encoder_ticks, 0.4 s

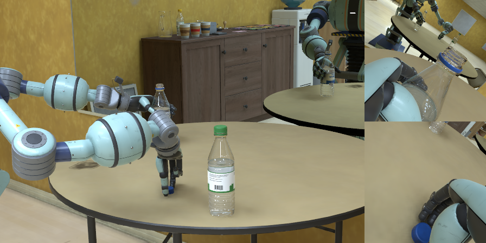R joints -16 58 28 89 88 -73 -53, 408 -565 760, 1 0 -100, 82 57 1, 38, tips 15 20 124, 24 72 126, 6 73 126, -10 40 66. L joints 69 -13 -78 35 11 -17 131, 749 -230 862, 28 -87 -40, -95 -30 0, 74, tips 15 -2 125, 21 -91 125, 4 -91 125, -12 -91 121. Torso joints 313. Camera -678 -1660 1294, 71 67 -22, 68 -73 -3
1869,2712,2362,3060,3054,1219,1447,38,15,20,124,24,72,126,6,73,126,-10,40,66,2828,1902,1166,2445,2176,1851,3538,74,15,-2,125,21,-91,125,4,-91,125,-12,-91,121,313

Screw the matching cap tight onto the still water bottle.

1869,2712,2361,3060,3054,1219,1447,11,15,27,124,24,64,125,6,65,126,-10,40,66,2828,1901,1165,2444,2178,1852,3537,61,15,-8,125,21,-82,125,4,-83,125,-12,-83,121,313
